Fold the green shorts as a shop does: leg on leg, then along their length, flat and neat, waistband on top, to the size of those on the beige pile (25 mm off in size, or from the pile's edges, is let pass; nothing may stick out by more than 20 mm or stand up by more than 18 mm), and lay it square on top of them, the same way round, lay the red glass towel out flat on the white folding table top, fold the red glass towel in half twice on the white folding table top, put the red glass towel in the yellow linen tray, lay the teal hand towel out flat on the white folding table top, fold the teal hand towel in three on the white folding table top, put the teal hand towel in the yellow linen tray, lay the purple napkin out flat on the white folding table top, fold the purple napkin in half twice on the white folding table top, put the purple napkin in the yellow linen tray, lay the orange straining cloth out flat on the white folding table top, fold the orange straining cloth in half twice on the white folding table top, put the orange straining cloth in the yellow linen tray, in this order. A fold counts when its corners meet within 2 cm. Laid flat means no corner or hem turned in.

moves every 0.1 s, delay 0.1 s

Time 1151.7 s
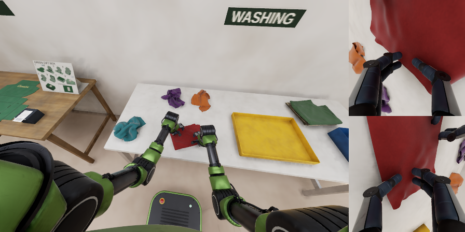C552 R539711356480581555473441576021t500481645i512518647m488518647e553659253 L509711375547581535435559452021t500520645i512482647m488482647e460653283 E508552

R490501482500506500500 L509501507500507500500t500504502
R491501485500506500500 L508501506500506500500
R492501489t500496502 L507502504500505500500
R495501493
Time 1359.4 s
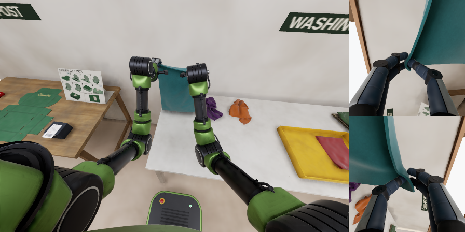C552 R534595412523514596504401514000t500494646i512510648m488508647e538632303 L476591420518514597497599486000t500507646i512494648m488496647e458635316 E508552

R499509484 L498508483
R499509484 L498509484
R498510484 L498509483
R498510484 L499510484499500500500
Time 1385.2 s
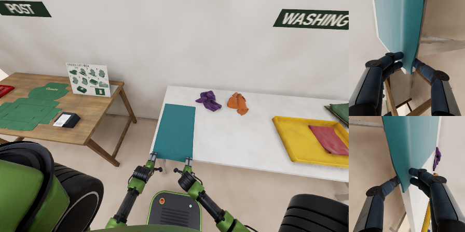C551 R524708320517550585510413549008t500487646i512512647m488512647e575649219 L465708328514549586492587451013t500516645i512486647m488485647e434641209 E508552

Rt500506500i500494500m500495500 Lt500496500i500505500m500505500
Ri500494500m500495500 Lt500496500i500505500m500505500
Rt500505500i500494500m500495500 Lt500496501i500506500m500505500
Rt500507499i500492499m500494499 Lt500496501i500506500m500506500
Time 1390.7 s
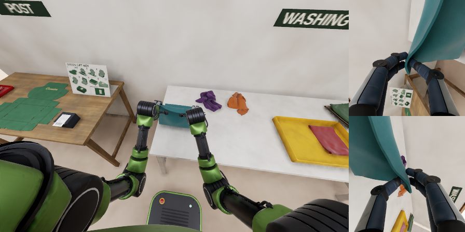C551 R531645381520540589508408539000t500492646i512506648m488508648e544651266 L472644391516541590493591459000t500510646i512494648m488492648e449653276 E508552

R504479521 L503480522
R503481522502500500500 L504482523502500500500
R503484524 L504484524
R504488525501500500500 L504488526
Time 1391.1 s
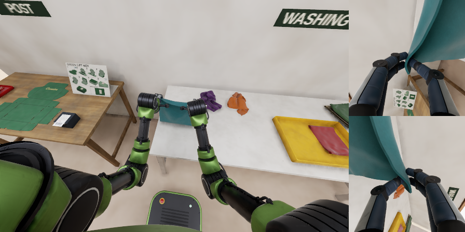C551 R532638389520539590508408538000t500492646i512506648m488508648e543648274 L474637399516540591493592461000t500510646i512494648m488492648e451650285 E508552

R505491527501500500500 L504492527501500500500
R505494527 L504494528
R504496527 L505495528
R504497527 L505496528
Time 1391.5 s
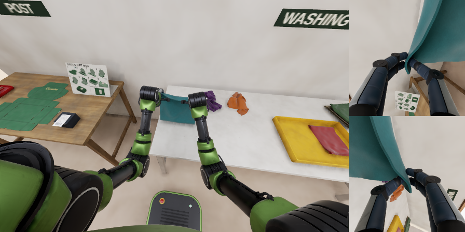C551 R534636398520538590508408537000t500492646i512506648m488508648e542644282 L475635409516539591493592462000t500510646i512494648m488492648e453646294 E508552

R505497526 L505497527
R504497522 L504497523
R503498517 L503497517
R502499510 L501498509
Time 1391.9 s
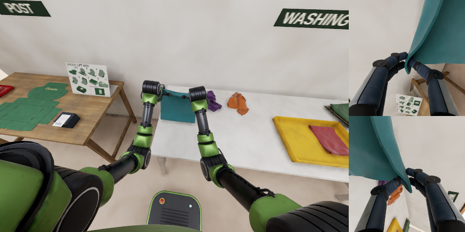C551 R535635407520538590508407537000t500492646i512506648m488508648e542640289 L477634418516539591493592462000t500510646i512494648m488492648e454642301 E508552

hold
hold
hold
hold
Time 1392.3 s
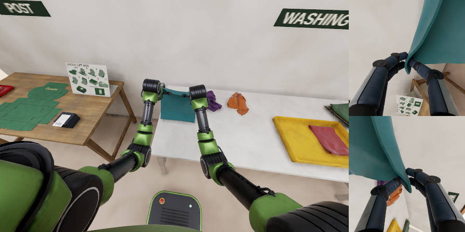C551 R535635409520538590508407537000t500492646i512506648m488508648e542638291 L477634420516539591493592462000t500510646i512494648m488492648e455641303 E508552

hold
R501499498
hold
hold
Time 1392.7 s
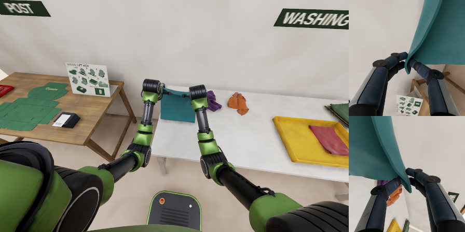C551 R536635409520538590508407537000t500492646i512506648m488508648e542638291 L477634420516539591493592462000t500510646i512494648m488492648e455641303 E508552

hold
hold
hold
hold
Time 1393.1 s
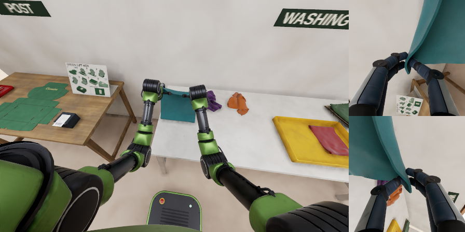C551 R536635409520538590508407537000t500492646i512506648m488508648e542638291 L477634420516539591493592462000t500510646i512494648m488492648e455641303 E508552

hold
hold
hold
hold
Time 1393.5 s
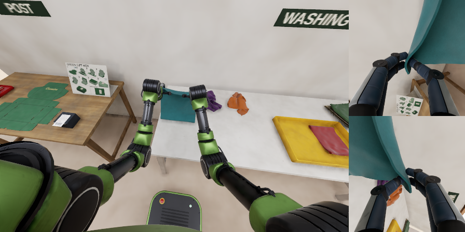C551 R536635409520538590508407537000t500492646i512506648m488508648e542638290 L477634420516539591493592462000t500510646i512494648m488492648e455641303 E508552

hold
R501497501 L501496501
R501494503 L501493503
R503491507501500500500 L501489506
R503490510 L501487508501500500500
R504491513 L501487511
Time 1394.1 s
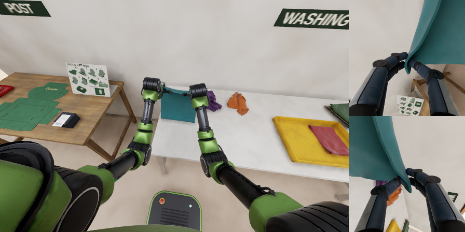C551 R536633411520537591508407537000t500492646i512506648m488508648e542637292 L477631422516539591493592462000t500510646i512494648m488492648e455640305 E508552

R503493514 L501490512
R503499514 L502496513
R503503514 L502503513
R503508513 L502508513
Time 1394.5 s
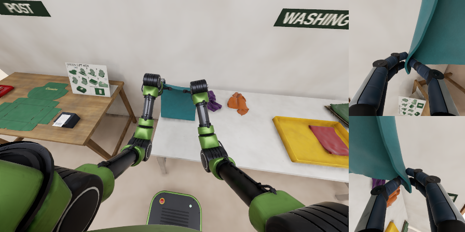C551 R537632416520537591508407536000t500492646i512506648m488508648e542634296 L477629426516538591493593463000t500510646i512494648m488492648e455637309 E508552

R502511512499500500500 L502511512499500500500
R502512511 L502512511
R502512510 L502513511
R503513509499500501500 L502513511
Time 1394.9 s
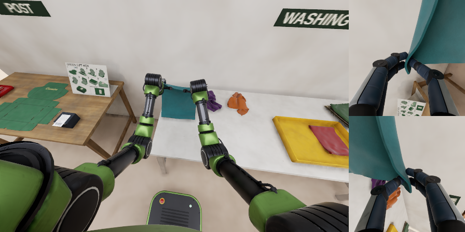C551 R538636421520538590508408537000t500492646i512506648m488508648e542632298 L478633431516539591493592462000t500510646i512494648m488492648e456635311 E508552

R502513509 L502513510499500500500
R502513510 L502513510
R502513510 L502513509
R502514509499500500500 L502514509
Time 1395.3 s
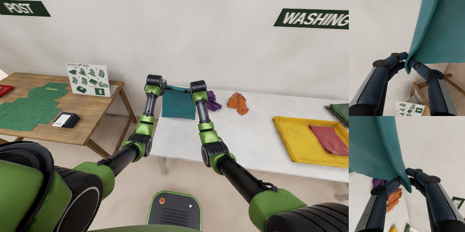C551 R539641425519539590509408538000t500492646i512506648m488508648e543631300 L479638435516540590493592461000t500510646i512494648m488492648e456633313 E508552

R502514508 L502513508499500500500
R501512506 L502511506
R501509504 L501508504
R501505502 L501505501
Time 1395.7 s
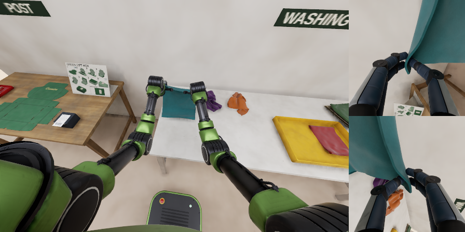C551 R539646428520540590508408539000t500492646i512506648m488508647e543629302 L479643438516541590493591460000t500510646i512494648m488492648e456632314 E508552

hold
L500500499
hold
hold
hold
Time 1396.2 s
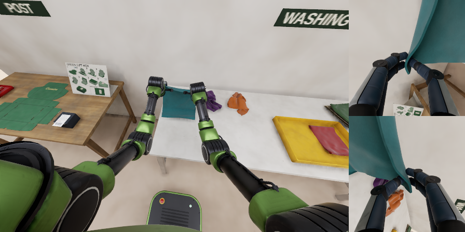C551 R539647429519540590508408539000t500492646i512506648m488508647e543629302 L479644439516541590493591460000t500510646i512494648m488492648e456632314 E508552

hold
hold
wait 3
R500497496 L500496496
R499495493 L500494493
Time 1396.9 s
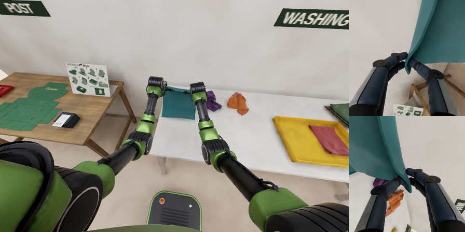C551 R539647429519540590508408539000t500492646i512506648m488508647e543629302 L479644439516541590493591460000t500510646i512494648m488492648e456632314 E508552

R498492489 L499491489
R498489486 L499490486
R497488484 L498488485501500500500
R497489483 L498487484
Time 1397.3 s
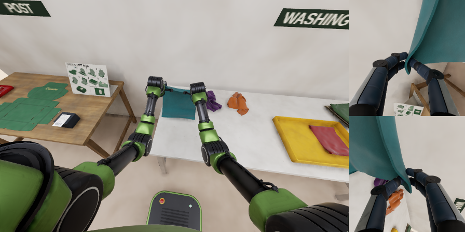C551 R539645426519540590509408539000t500492646i512506648m488508647e543630300 L479642436516541590493591460000t500510646i512494648m488492648e456633312 E508552

R497489483 L498488484
R498489483501500500500 L498489483501500501500
R498490482 L499489483
R498490482 L498490483
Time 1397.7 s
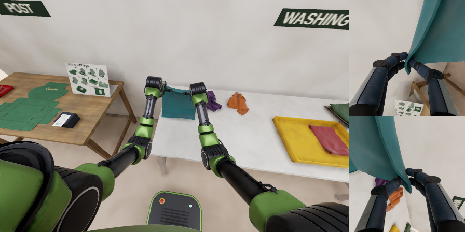C551 R538641420519540590508408539000t500492646i512506648m488508647e543633297 L478638431516540590493592461000t500510646i512494648m488492648e456636310 E508552

R498490482 L498489483501500500500
R498490482501500500500 L498490482
R498490482 L498490482
R498491482 L498491482
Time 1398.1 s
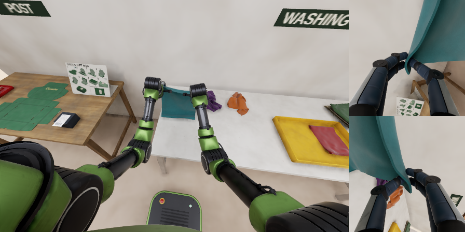C551 R537638415519539590508408538000t500492646i512506648m488508647e542636294 L477634425515539591493592462000t500510646i512494648m488492648e455638306 E508552

R498491482501500499500 L498490482501500500500
R497492482 L498492482
R497494481 L498493481
R498494481501500500500 L498494481501500500500
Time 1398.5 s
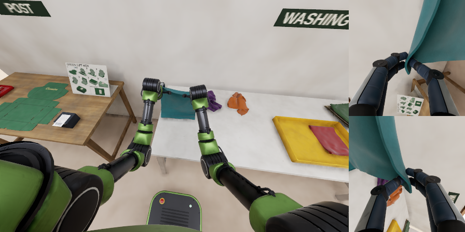C551 R536635409519538590508407537000t500492646i512506648m488508648e542639290 L476632419516538591493592462000t500510646i512494648m488492648e455641303 E508552

R498495480 L498495480
R498496480501500500500 L497496480501500500500
R497497480501500500500 L497497480501500499500
R498498481 L497497481
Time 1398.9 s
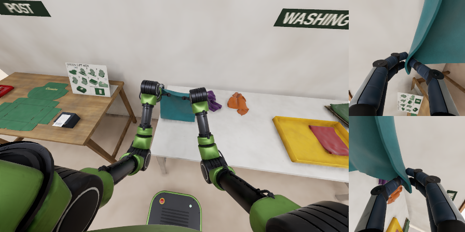C551 R535633402519537591508407536000t500492646i512506648m488508648e542642286 L476630413516538591493593463000t500510646i512494648m488492648e454643299 E508552

R498497485501500500500 L498497485501500500500
hold
R501499502 L501499502
R502500512 L502500511
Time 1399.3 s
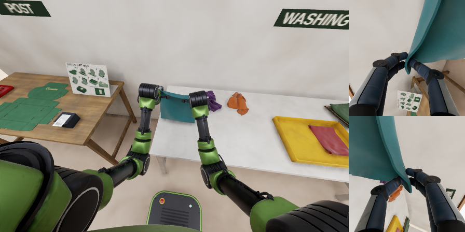C551 R534633397519536591508407535000t500492646i512506648m488508648e542644282 L475629408516537592493593464000t500510646i512494648m488492648e453645296 E508552

R503500517 L502500517
R503500518499500500500 L502501518499500500500
R503500517 L503500518
R503500517 L503500517
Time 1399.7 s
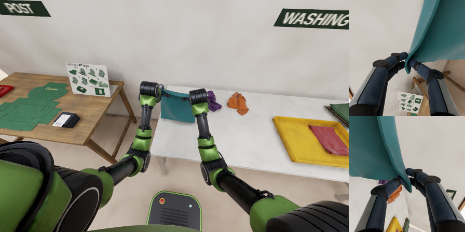C551 R535633402519537591508407536000t500492646i512506648m488508648e542642286 L475630413516537592493593464000t500510646i512494648m488492648e454643299 E508552

R503503516499500500500 L503503516499500500500
R503505516 L503505516
R503509515 L503508515
R503510514 L503510515
